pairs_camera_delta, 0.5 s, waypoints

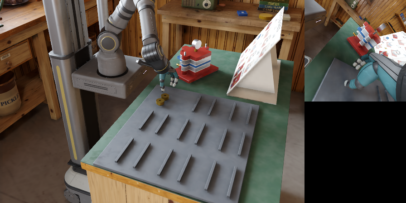R 64 -63 1242, 1 83 55, 68 -41 61, 46, tips 12 10 104, 17 69 105, 3 68 105. Base. Camera 657, -1 -84 -55

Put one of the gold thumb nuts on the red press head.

position x=+0 y=-23 z=-18 rotation rx=-0.1 ry=+2.1 rz=+1.3 grip=+1 thumb thumb_x=+0 thumb_y=-1 thumb_z=+0 middle middle_x=+0 middle_y=+0 middle_z=+0 | base forward=+0 left=+0 turn_left=+0.0
